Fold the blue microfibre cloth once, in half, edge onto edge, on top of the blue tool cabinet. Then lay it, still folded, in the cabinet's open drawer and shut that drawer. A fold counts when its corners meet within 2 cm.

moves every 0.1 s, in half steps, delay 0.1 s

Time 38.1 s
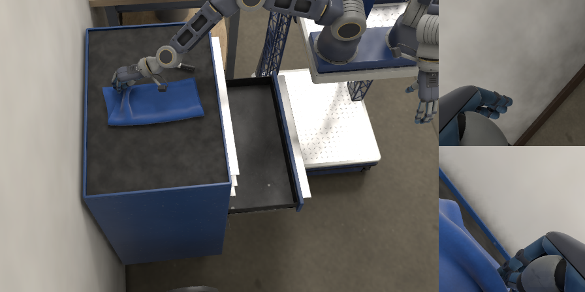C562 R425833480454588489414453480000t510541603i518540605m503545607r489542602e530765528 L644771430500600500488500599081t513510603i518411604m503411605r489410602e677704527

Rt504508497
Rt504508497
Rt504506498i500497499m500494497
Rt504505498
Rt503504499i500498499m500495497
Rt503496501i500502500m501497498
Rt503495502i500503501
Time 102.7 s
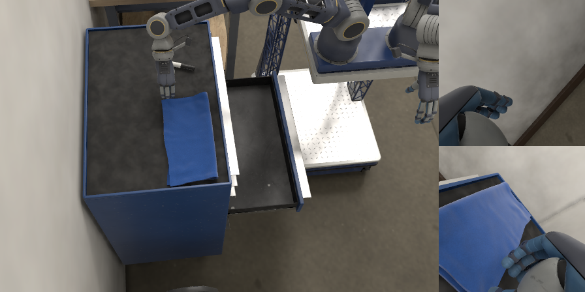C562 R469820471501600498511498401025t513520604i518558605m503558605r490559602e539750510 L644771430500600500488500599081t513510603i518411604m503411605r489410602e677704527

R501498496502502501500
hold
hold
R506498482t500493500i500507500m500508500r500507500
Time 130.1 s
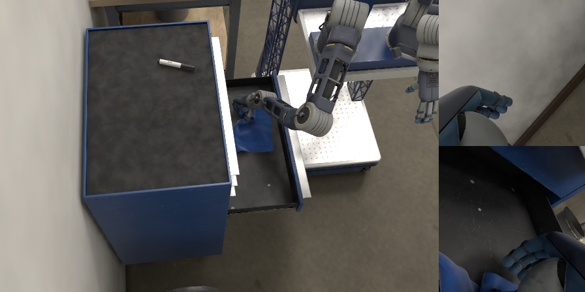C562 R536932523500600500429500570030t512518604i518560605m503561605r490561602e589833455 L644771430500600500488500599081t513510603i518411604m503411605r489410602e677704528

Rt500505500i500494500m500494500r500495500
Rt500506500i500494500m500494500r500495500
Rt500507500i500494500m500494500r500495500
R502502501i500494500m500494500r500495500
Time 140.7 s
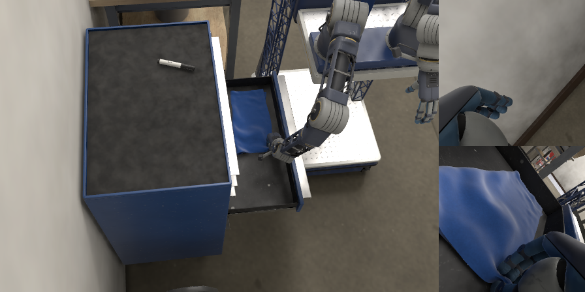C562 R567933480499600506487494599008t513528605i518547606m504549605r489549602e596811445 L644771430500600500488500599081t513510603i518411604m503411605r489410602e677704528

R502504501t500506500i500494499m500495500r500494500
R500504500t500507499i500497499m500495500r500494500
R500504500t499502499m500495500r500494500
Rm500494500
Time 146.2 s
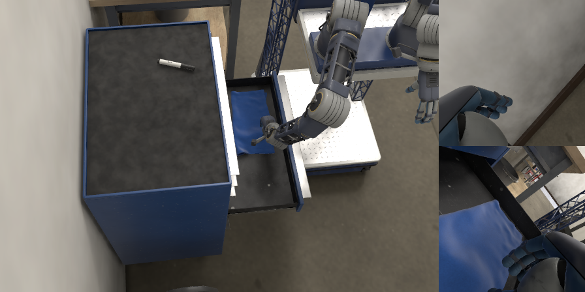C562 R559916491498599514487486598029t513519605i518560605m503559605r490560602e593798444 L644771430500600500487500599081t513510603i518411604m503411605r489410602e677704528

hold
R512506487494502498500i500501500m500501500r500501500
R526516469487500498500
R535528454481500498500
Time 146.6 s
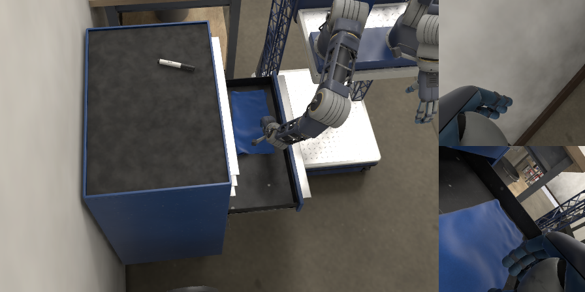C562 R560917488499599511487489599029t513519605i518560605m503560605r489561602e593798444 L644771430500600500488500599081t513510603i518411604m503411605r489410602e677704528

R538536449481500498500
R529538457487500498500
R517532470e502522501
R508518486
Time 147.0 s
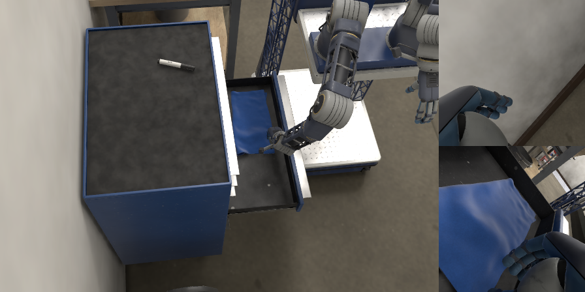C562 R567924478500600500487500599029t513519605i518561605m503560605r489561602e595801444 L644771430500600500488500599081t513510603i518411604m503411605r489410602e677704528

R501506498
hold
hold
hold
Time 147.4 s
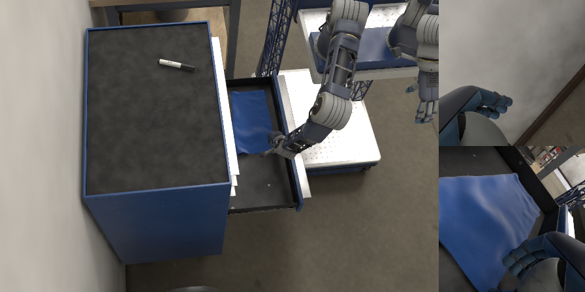C562 R568926477500600500487500599029t513519605i518561605m503560605r489561602e595802444 L644771430500600500487500599081t513510603i518411604m503411605r489410602e677704528

R500508500
R500516500
R499522502
R499522502
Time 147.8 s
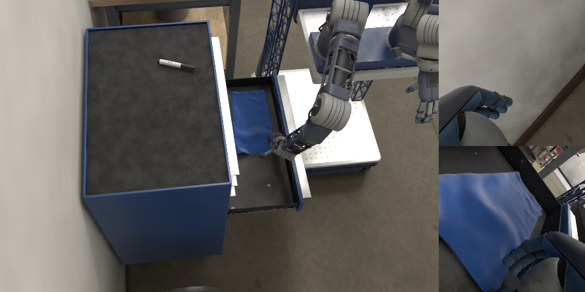C562 R567929477500600500487500599029t513519605i518561605m503560605r489561602e595805444 L644771430500600500488500599081t513510603i518411604m503411605r489410602e677704528

R499518502
R500514500
R500508503
R502504501
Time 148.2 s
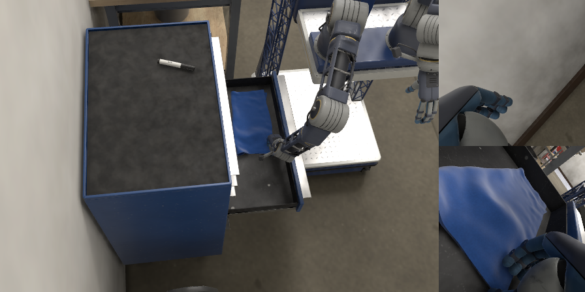C562 R567933477500600500487500599029t513519605i518561605m503560605r489561602e595808444 L644771430500600500488500599081t513510603i518411604m503411605r489410602e677704528

R500504500
R500504500
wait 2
Rt500505500i500496500m500495500r500495500
hold
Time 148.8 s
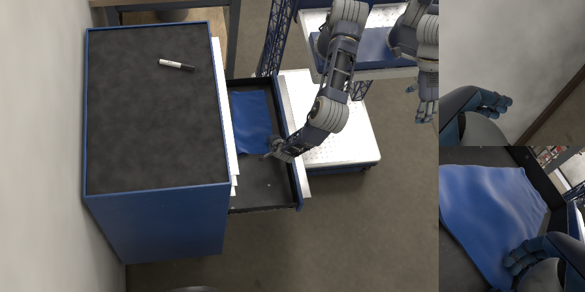C562 R567933477500600500487500599029t513519605i518561605m503560605r489561602e595809445 L644771430500600500488500599081t513510603i518411604m503411605r489410602e677704528

Rt500505500i500496500r500495500
Rt500504500i500496500m500496500r500495500
R502502501t500504500i500496500m500496500r500495500
Rt500504500i500496500m500496500r500495500
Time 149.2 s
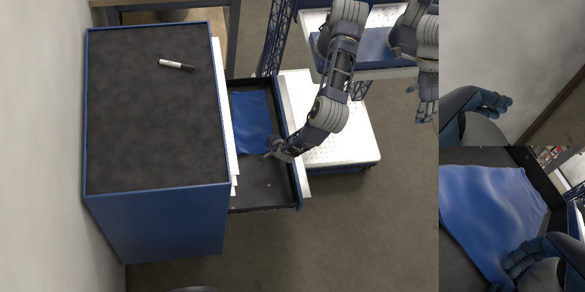C562 R567933477500600500487500599019t513524605i518557605m503555605r489555602e595809445 L644771430500600500488500599081t513510603i518411604m503411605r489410602e677704528

R502504501t500504500i500496500m500496500r500495500
Rt500505500i500496500m500496501r500495500
R500502500t500505500i500496500m500496501r500495500
Rt500505500i500495500m500496500r500495500
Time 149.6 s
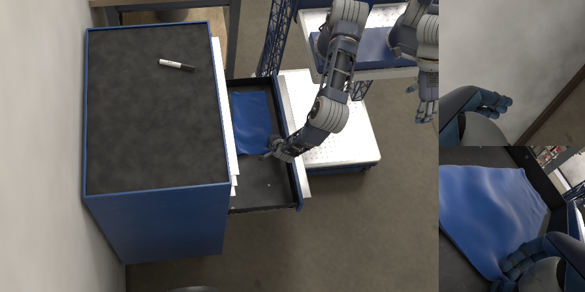C562 R567933478500600500487500599010t513529605i518552605m503550605r489549602e595809445 L644771430500600500488500599081t513510603i518411604m503411605r489410602e677704528

Rt500505500i500495500m500495500r500495500
Rt499506500i500495500m500495500r500495500
R501504498t499507500i500494500m500495500r500494500
Rt499504499i500493499m500499499
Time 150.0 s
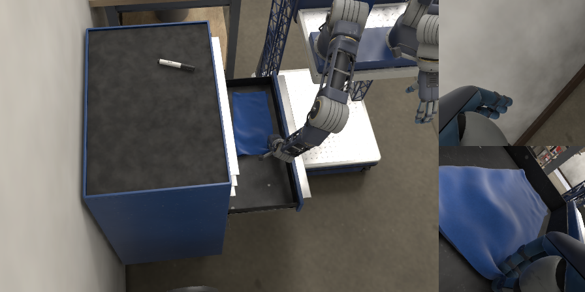C562 R567933478500600500487500599004t513532606i518549606m503547606r489543602e595809445 L644771430500600500487500599081t513510603i518411604m503411605r489410602e677704528

Rt500510497i500494498m500496498
Rt501521493i499488496m501492497
Rt502528490i499484494m501490497
Rt503530488i499483493m501489496
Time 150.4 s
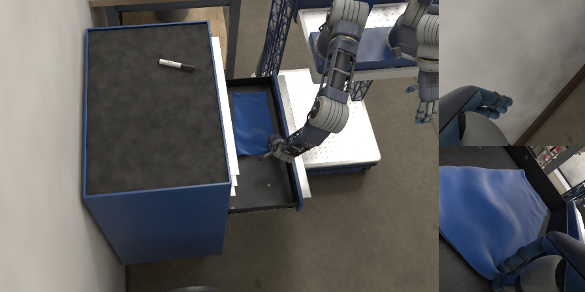C562 R567933477500600501487500599002t513532606i518547607m503546606r489538602e595809445 L644771430500600500488500599081t513510603i518411604m503411605r489410602e677704528

hold
hold
R502490501i493488495
R500472503
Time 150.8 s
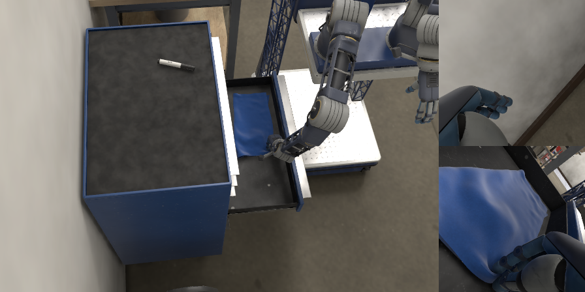C562 R568933477500600500487500599000t512533606i523543605m504546607r489538602e595808444 L644771430500600500487500599081t513510603i518411604m503411605r489410602e677704528

R499456504499500502500
R498446506i497486494
R484440511502500501500
R468440519504500501500
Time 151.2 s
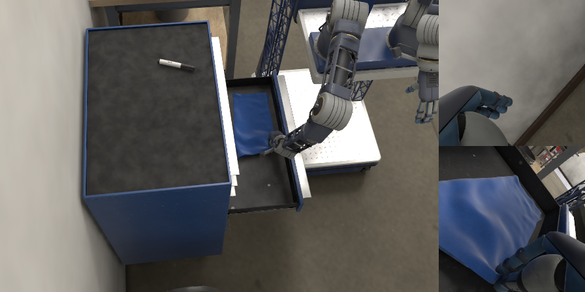C562 R567925478500600500487500599000t511534606i520544606m504547607r489538602e596801443 L644771430500600500488500599081t513510603i518411604m503411605r489410602e677704528

R458442526507500500500t504528488m500487494
R450446530510500500500
R450448530509500502500
R454452528509500502500
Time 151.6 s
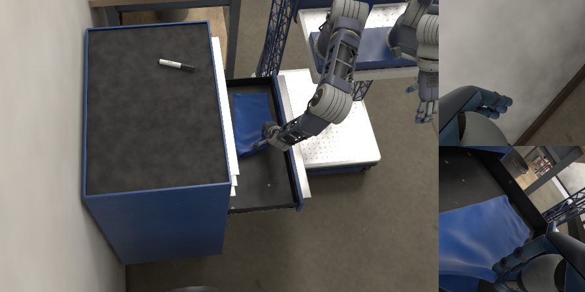C562 R559913483499600504487495599000t511535606i523542605m504547608r489538602e592792444 L644771430500600500487500599081t513510603i518411604m503411605r489410602e677704528

R462458524e478474509
R473468520504500501500t504528488e478480509
R486482512e489488504
R495494506e500500500
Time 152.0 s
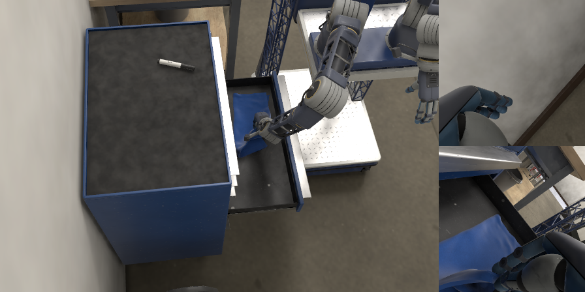C562 R550903488498600509487490599000t511535606i523542605m503547608r489538602e587785446 L644771430500600500487500599081t513510603i518411604m503411605r489410602e677704528

Re500502500
hold
hold
hold
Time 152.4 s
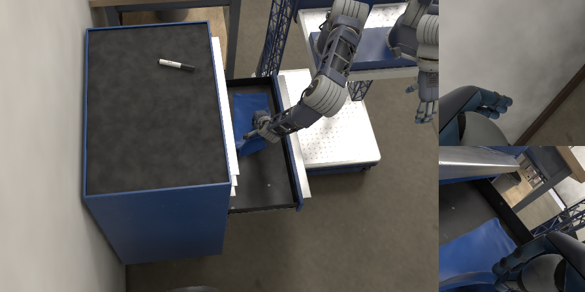C562 R550903488498600510487490599000t511535606i523542605m503547608r489538602e587786446 L644771430500600500488500599081t513510603i518411604m503411605r489410602e677704528

hold
hold
R503498500
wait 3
R498516499500494500500
R498534496500488500500
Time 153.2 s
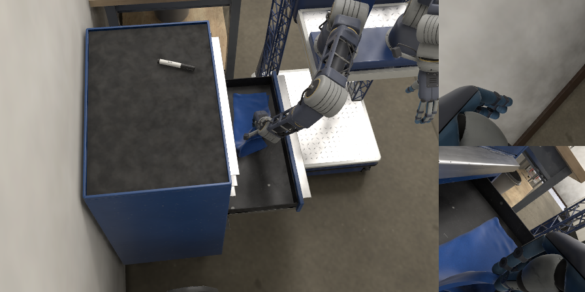C562 R550904488498600510487490599000t511535606i523542605m503547608r489538602e587787446 L644771430500600500487500599081t513510603i518411604m503411605r489410602e677704528

R501548496500482500500
R503552492500478500500
R508550493500478500500
R514544495499480502500
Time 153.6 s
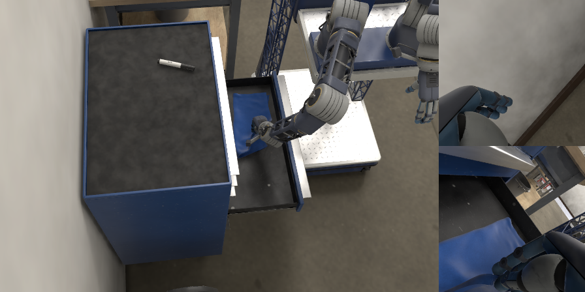C562 R550914486497599510473490596000t512535606i523542605m503547608r489538602e593798444 L644771430500600500488500599081t513510603i518411604m503411605r489410602e677704528

R518540496499482502500
R518538496500484500500
R516532495498486499500
R515524496498488499500
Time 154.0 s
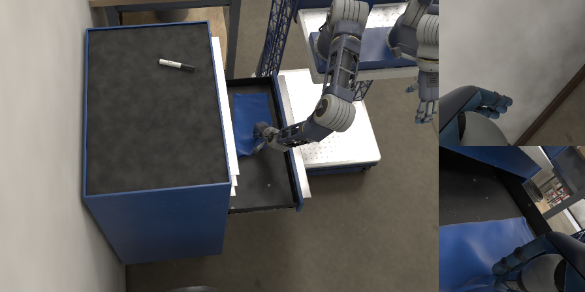C562 R553922486496599509462490592000t512535606i523542605m503547608r489538602e599805443 L644771430500600500488500599081t513510603i518411604m503411605r489410602e677704528

R510514500
hold
hold
hold
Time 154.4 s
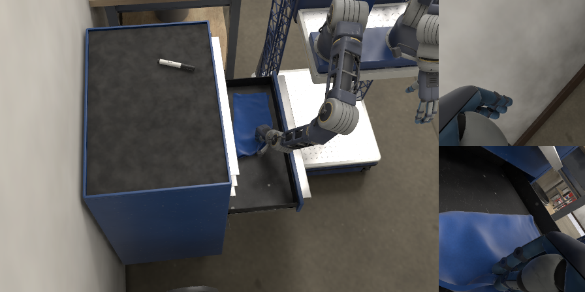C562 R555926485496600509457490590000t512535606i523542605m503547608r489538602e602809443 L644771430500600500487500599081t513510603i518411604m503411605r489410602e677704528

R509496494503506502500
R518492486509512504500
R527490478514518505500
R533490472516524505500t504528488
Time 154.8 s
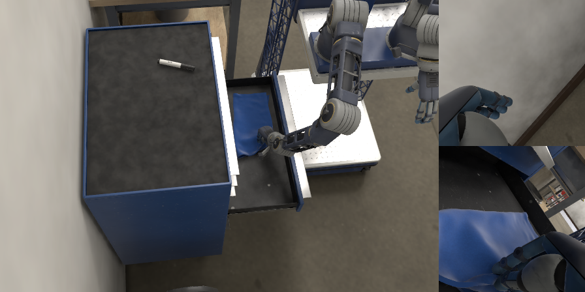C562 R559925482494599515465484592000t512535606i523542605m503547608r489538602e605809443 L644771430500600500487500599081t513510603i518411604m503411605r489410602e677704528

R536496469521526506500e506514502
R536502469524524505500e501528506
R528506473522522504500
R517508480519518504500
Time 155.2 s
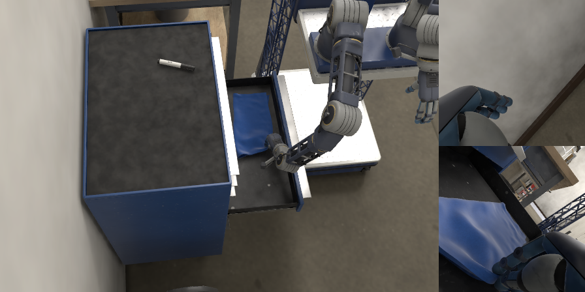C562 R565925477494595530481470593000t511536606i523542605m503547608r489538602e606812443 L644771430500600500488500599081t513510603i518411604m503411605r489410602e677704528

R500508500515508504500
R487506520513500502500
R476506532512496501500
R473508532512496501500
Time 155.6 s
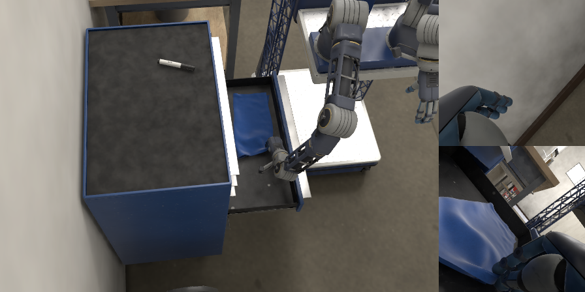C562 R565926478493591541487459590000t511536605i523542605m503547608r489538602e604819445 L644771430500600500487500599081t513510603i518411604m503411605r489410602e677704528

R474506531510496500500
R480502527509496502500
R488500516
R495500506502498501500
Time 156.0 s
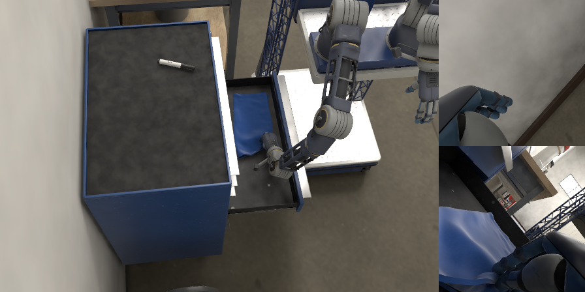C562 R559927484491588547484452586000t511536605i523542605m503547608r489538602e603825448 L644771430500600500487500599081t513510603i518411604m503411605r489410602e677704528

hold
hold
R498488506494496498500
R493478512490492497500
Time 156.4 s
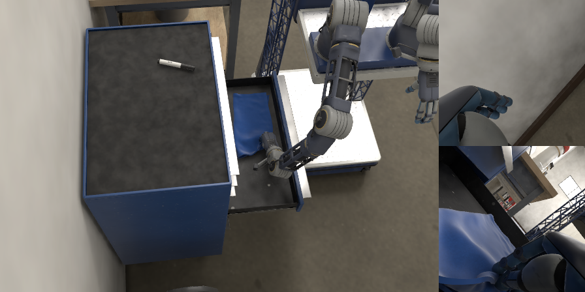C562 R559927484491588547484452586000t511536605i523542605m503547608r489538602e603826448 L644771430500600500488500599081t513510603i518411604m503411605r489410602e677704528

R488468519485486496500
R486464525481482496500
R480464530478480493500
R474468535476478492500
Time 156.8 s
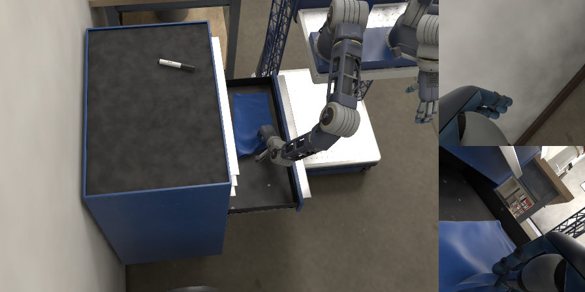C562 R556921488489593534473464589000t512536605i523542605m503547608r489538602e605816444 L644771430500600500488500599081t513510603i518411604m503411605r489410602e677704528

R466478539477476490500
R462490541479476492500
R459498542482476491500
R460502540483476492500
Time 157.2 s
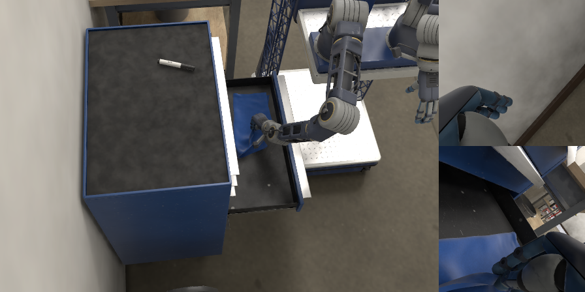C562 R548918497492598515453483587000t512536605i523542605m503547608r489538602e601808443 L644771430500600500487500599081t513510603i518411604m503411605r489410602e677704528

R464510535485480494500
R466518532489484494500
R465526526494486498500
R466532519497488498500
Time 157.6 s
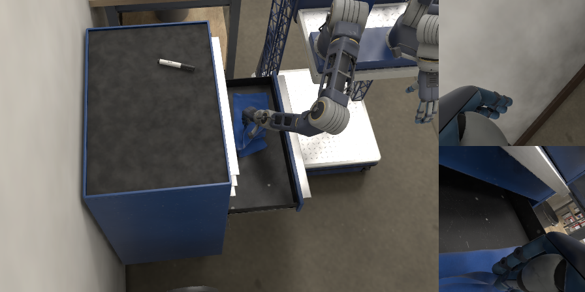C562 R541921502495600507443491581000t512536606i523542605m503547608r489538602e596811445 L644771430500600500487500599081t513510603i518411604m503411605r489410602e677704528

R471530516497490498500
R478526513496492499500
R488514509497494500500
R496504502
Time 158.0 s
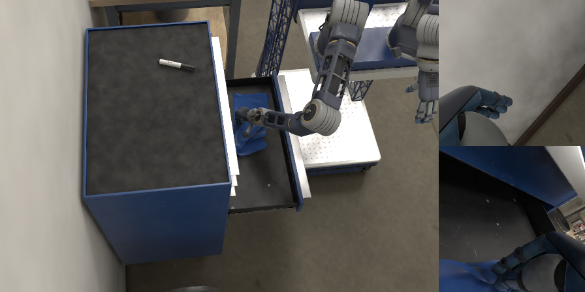C562 R535927505496600504437494577000t512536606i523542605m503546608r489538602e591820448 L644771430500600500488500599081t513510603i518411604m503411605r489410602e677704528

hold
hold
R518490496503504502500
R536482489506508505500
R546482479508510506500
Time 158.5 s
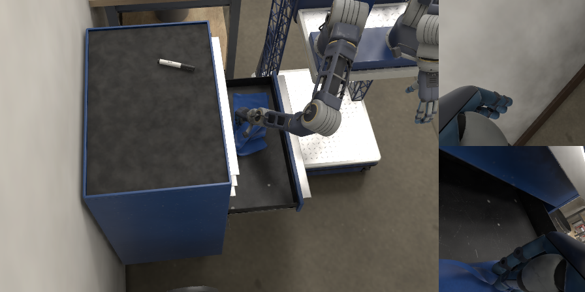C562 R537926504494600506438492578000t512536606i523542605m503546608r489538602e596819447 L644771430500600500487500599081t513510603i518411604m503411605r489410602e677704528

R546486475510512507500
R547490467512516507500
R546494465512518507500e530482490
R542496464512520507500e520484493
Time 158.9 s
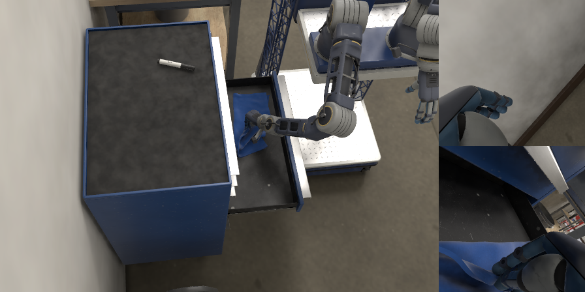C562 R546924500491599513445484582000t512536605i523542605m503547608r489538602e604816445 L644771430500600500488500599081t513510603i518411604m503411605r489410602e677704528

R536498465514520508500
R532502467512518507500
R529508472511516506500
R524514471510516503500
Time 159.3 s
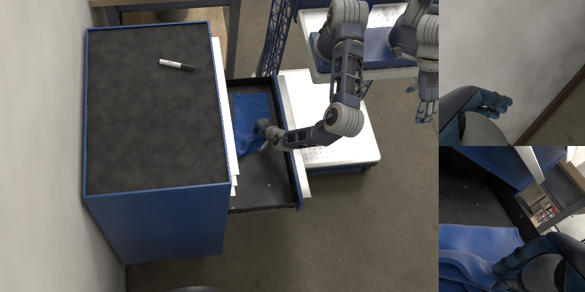C562 R555924492488596525460472587000t512536605i523542605m503547608r489538602e609816444 L644771430500600500487500599081t513510603i518411604m503411605r489410602e677704528

R520520470510516503500
R514518475510514503500
R510514483508510503500
R506508492503506502500
